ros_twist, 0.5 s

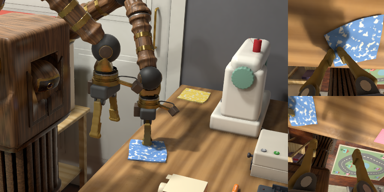R 409 -135 153, 0 0 -100, 0 -100 0, 100. L 450 86 16, 1 0 -100, 31 -95 0, 8. Camera 863 -1057 636, -33 87 -36, 93 37 4

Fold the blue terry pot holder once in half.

right_twist: {linear: {x: 0.001, y: 0.001, z: 0.000}, angular: {x: 0.00, y: 0.00, z: 0.00}}
right_gripper: {position: 0.100}
left_twist: {linear: {x: 0.003, y: -0.009, z: 0.003}, angular: {x: 0.00, y: 0.01, z: -0.01}}
left_gripper: {position: 0.004}
